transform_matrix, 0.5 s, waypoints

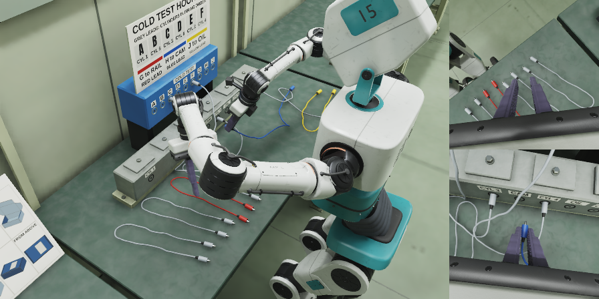R 526 -40 99, 39 0 -92, 0 -100 0, 14. L 370 347 200, -32 19 -93, 50 86 0, 27. Base. Camera -123 986 1103, 40 -61 -68, -83 -56 1
right matrix: 0.920 0.001 0.392 0.526 0.002 -1.000 -0.002 -0.040 0.392 0.002 -0.920 0.099; gripper: 0.014
left matrix: -0.802 0.504 -0.320 0.370 0.467 0.864 0.190 0.347 0.372 0.003 -0.928 0.200; gripper: 0.027
base: 0.000 0.000 0.000

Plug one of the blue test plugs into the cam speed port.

right matrix: 0.911 0.001 0.413 0.552 0.001 -1.000 0.000 -0.026 0.413 0.001 -0.911 0.084; gripper: 0.000
left matrix: -0.802 0.504 -0.320 0.371 0.467 0.864 0.190 0.347 0.372 0.003 -0.928 0.200
